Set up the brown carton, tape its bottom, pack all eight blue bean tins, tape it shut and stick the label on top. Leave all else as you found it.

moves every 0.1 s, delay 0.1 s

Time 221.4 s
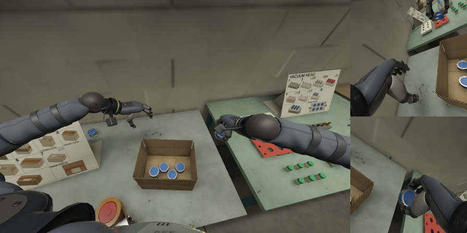C547 R552610328500600504494496600048t515517624i521579625m504580626r487573622l473575609e629566271 L463610348514599510420517442075t515498624i521408625m504408625r487408622l473408608e374569280 E509547

R454503482493501500500
R455503480493502499500
R456504479493502500500
R456504479493502500500e456505532
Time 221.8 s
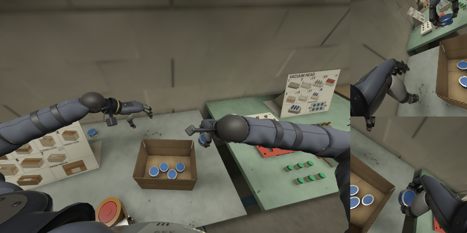C547 R532611321500600494497506600048t515517624i521579625m504580626r487573622l473575609e613569289 L463610348514599510420517442075t515498624i521408625m504408625r487408622l473408608e374569280 E509547

R457504478492502500500
R456504478492501500500e453498526
R456508480493501500500e453492523
R459512483493502500500e456488519
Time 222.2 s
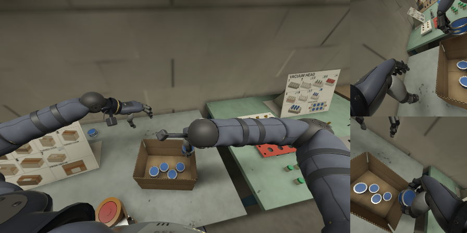C547 R513613311500598482499518598048t515517624i521579625m504580626r487573622l473575609e593570302 L463610348514599510420517442075t515498624i521408625m504408625r487408622l473408608e374569280 E509547

R467513487494502500500e465493513
R477511492496501500500
R488507496
Rt503528494
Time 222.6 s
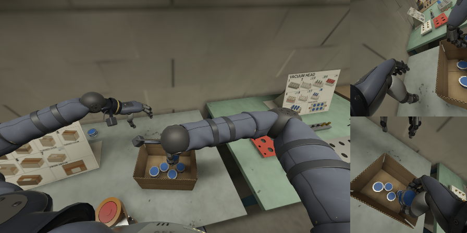C547 R499618305500597474502526597048t515517624i521579625m504580626r487573622l473575609e578568308 L463610348514599510420517442075t515498624i521408625m504408625r487408622l473408608e374569280 E509547

hold
hold
hold
hold
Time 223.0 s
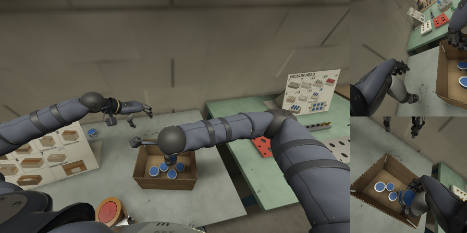C547 R497619305500597474502526597048t515517624i521579625m504580626r487573622l473575609e577568308 L463610348514599510420517442075t515498624i521408625m504408625r487408622l473408608e374569280 E509547

R500499500
hold
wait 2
R500510501
R500522501
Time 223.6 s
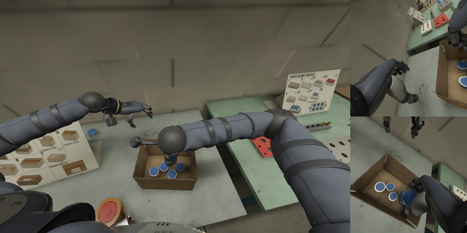C547 R497619305500597474501526597048t515517624i521579625m504580626r487573622l473575609e577568308 L463610348514599510420517442075t515498624i521408625m504408625r487408622l473408608e374569280 E509547

R501535501500501500500
R501543501
R501547500e500522493
R500546500e499520493
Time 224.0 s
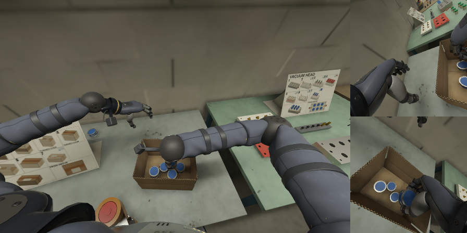C547 R497632306500597474502526596048t515517624i521579625m504580626r487573622l473575609e577576306 L463610348514599510420517442075t515498624i521408625m504408625r487408622l473408608e374569280 E509547

R500544500e499520493
R500541500e498520493
R500535500e498517493
R500529500e498514494
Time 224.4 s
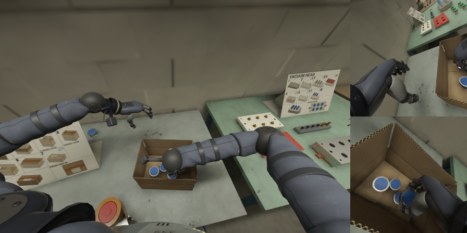C547 R497652306500597474502526596048t515517624i521579625m504580626r487573622l473575609e577585303 L463610348514599510420517442075t515498624i521408625m504408625r487408622l473408608e374569280 E509547

R500523500e498511495
R500518499t502521496i500487498m500491497e499509496
R500510499t501507499i500496499m500497499
R500504500t500499500i500501500m500501500r500501500l500501500
